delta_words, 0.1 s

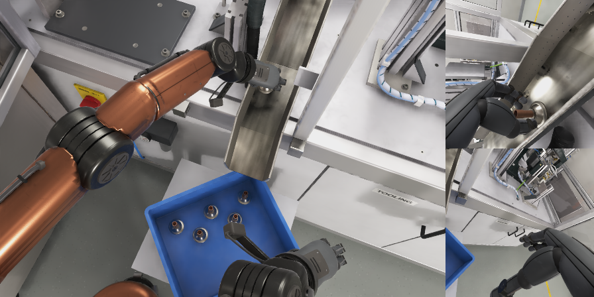R 139 581 51, 0 100 0, 91 0 41, 81, tips 13 -10 103, 18 89 104, 3 90 105, -11 90 102. L 122 722 481, 16 86 48, -97 5 23, 27, tips 13 -19 105, 20 -59 105, 5 -59 106, -8 -34 56. Camera 1650, 2 92 39, 100 -2 0

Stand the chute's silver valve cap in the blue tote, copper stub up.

L down 1 near 1 close 7t500493500i500505500m500506500r500500499
